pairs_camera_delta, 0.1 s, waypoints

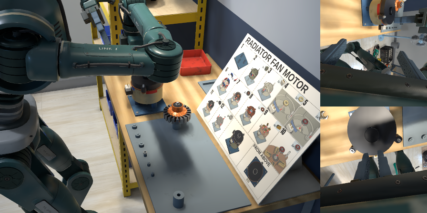R -80 -127 1159, -1 82 57, 27 55 -79, 18. L -202 -255 1288, 40 89 -23, -4 -23 -97, 110. Base. Camera 711, 1 -82 -57

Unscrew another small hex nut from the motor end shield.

R: position x=-4 y=-24 z=+44 rotation rx=+0.2 ry=-0.5 rz=-0.6 | L: position x=-3 y=-1 z=+2 rotation rx=+0.0 ry=+0.0 rz=+0.1 | base forward=+0 left=-1 turn_left=+0.0
